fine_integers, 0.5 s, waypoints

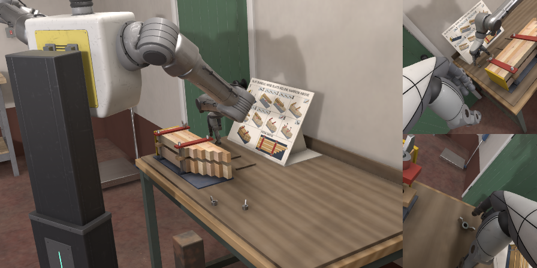R 705 1 61, 0 0 -100, 71 71 0, 72, tips 9 -9 133, 16 112 134, 7 47 80, -10 44 72. L 521 339 315, -7 -7 -100, -66 75 0, 40, tips 14 -23 135, 24 -79 136, 6 -79 135, -11 -79 132. Base. Camera -938 -1058 716, 78 54 -31, 54 -84 -8
70511,108,6062,-12002,-29018,1,7192,890,-896,13333,1627,11158,13446,664,4672,8002,-1039,4355,7192,52126,33892,31465,10677,-28552,557,3991,1392,-2254,13460,2444,-7870,13567,640,-7859,13536,-1146,-7921,13163,0,0,0

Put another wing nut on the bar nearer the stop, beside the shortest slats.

73373,2806,6354,-13276,-28521,23,4442,1255,1070,13034,1634,9124,13257,663,4671,7990,-1036,4357,7183,52173,33994,31416,10679,-28556,557,4031,1357,-2245,13432,2443,-7861,13611,628,-7806,13542,-1145,-7923,13160,-5,-6,-2
